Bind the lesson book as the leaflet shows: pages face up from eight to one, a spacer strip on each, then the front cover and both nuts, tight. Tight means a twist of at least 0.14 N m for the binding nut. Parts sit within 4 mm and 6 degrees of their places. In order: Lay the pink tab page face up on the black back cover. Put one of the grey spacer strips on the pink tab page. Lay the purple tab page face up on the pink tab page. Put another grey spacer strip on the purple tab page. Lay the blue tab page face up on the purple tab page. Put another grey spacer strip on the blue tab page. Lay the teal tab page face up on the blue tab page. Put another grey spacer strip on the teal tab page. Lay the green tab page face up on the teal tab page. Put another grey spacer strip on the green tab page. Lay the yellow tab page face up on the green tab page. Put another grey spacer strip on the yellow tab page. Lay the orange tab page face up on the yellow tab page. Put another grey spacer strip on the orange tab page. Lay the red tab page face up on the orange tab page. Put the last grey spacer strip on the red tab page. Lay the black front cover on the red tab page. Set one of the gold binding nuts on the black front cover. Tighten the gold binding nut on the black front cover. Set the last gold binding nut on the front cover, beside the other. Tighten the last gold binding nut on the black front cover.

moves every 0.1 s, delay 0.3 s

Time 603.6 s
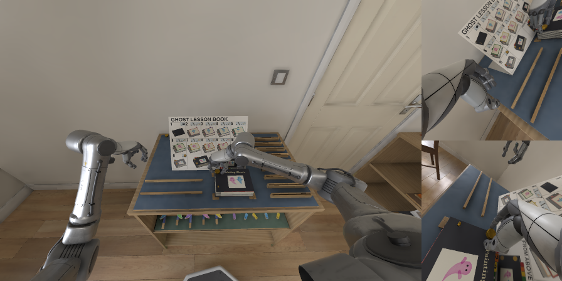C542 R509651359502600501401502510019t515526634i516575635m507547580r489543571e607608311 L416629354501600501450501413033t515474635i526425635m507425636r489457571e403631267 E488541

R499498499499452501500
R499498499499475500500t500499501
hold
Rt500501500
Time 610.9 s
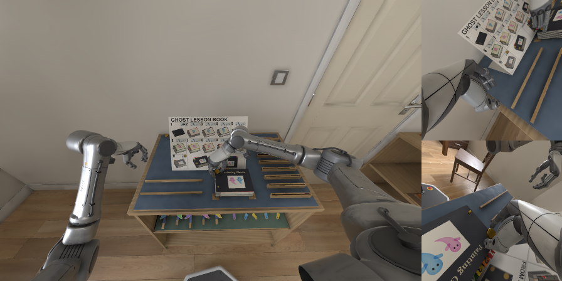C542 R509652359501600502410502457019t515527634i516576635m506547580r489544571e604594322 L416629355500600501450501413033t515474634i526425635m507425636r489457571e403631267 E488541

hold
Rt500499500
R501500500
R501499500t500501500
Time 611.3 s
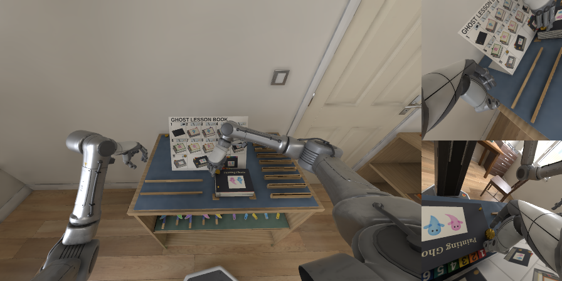C542 R509651359500600501434500425023t514522635i517576635m507547580r489544571e593591330 L416629354501600501450501413033t515474634i526425635m507425636r489457571e403631266 E488541

R500498499499500499500
R500498499t500501500
Rt500502500
hold
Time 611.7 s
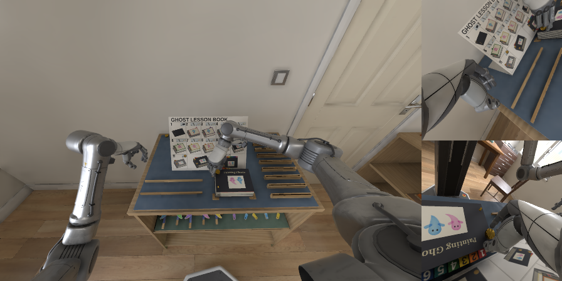C542 R509651359500600500434500425022t514523634i517576635m507547580r489544571e592591330 L416629354501600501450501413033t515474634i526425635m507425636r489457571e403631266 E488541

hold
Rt501503500i500498500
Rt501506500i500495500
hold
Rt501505500i500495500
Rt500500499i500495500
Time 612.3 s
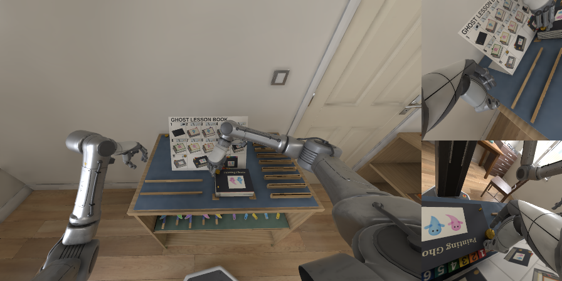C542 R509651359501600500434500425020t514525635i517576635m507547580r489544571e592591330 L416629354501600501450501413033t515474634i526425635m507425636r489457571e403631266 E488541

Ri500495500
Ri500497500
Rt501512498i501490497m500500498r500500499
Rt502523494i503480492m500500496r500500497
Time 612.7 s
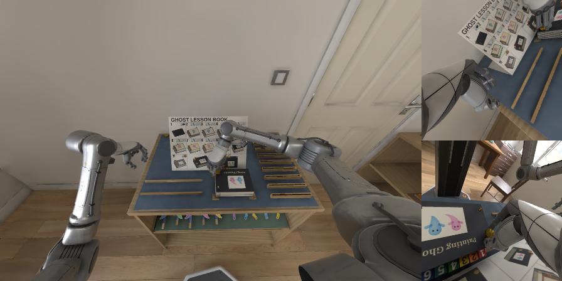C542 R509651359501600500434500425013t515530635i517571636m507547580r489544571e592591330 L416629354501600501450501413033t515474634i526425635m507425636r489457571e403631266 E488541

Rt503529490i505473488
Rt503528490i505474489m500500497r500500497
Rt503528490m500500497r500500497
Rt503528490i499474489m500500497r500500497
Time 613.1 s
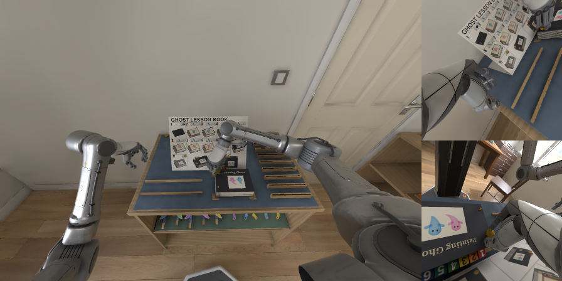C542 R509651359501600500434500425010t515531634i517567635m507547578r489544569e592591330 L416629354501600501450501413033t515474634i526425635m507425636r489457571e403631266 E488541

Rt503524492i493481492m500500497r500500497
Rt504527490i492479490m500500497r500501497
Rt504524492i493481492m500500497r500501497
Rt505527490i499478490m500500497r500501497
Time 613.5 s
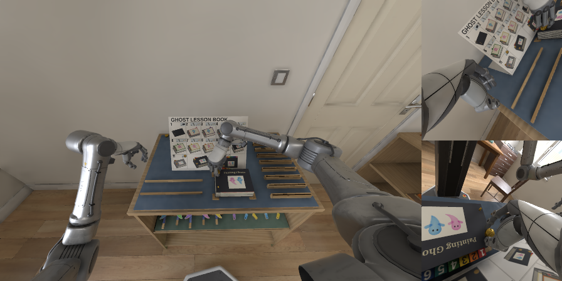C542 R509651359501600500434500425006t516533634i529563634m507547574r489544565e592591330 L416629354501600501450501413033t515474634i526425635m507425636r489457571e403631266 E488541

Rt506528489i502477490m500500497r500501498
Rm500501498
Rm500501498r500502499
R498499500501503500500
